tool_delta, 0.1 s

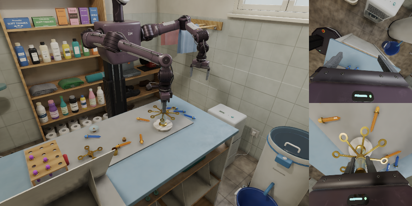R 59 567 935, -1 100 0, -10 0 100, 31. L 330 497 1279, 0 100 0, 85 0 -53, 110. Base. Camera 1521, 1 49 87, 100 -1 0

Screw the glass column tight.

R499500501500499556486 L500500500 B500500500
